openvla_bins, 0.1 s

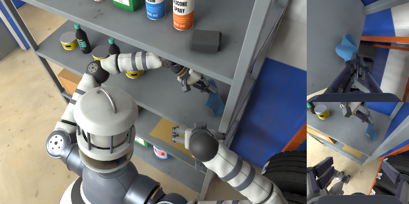R 143 101 834, 11 -1 99, 99 2 -11, 120. L 231 -48 1018, 78 47 42, 59 -33 -73, 3. Camera 1836, -7 -56 -82

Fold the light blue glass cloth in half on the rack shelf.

128 128 128 128 128 128 255 120 129 133 127 132 126 13
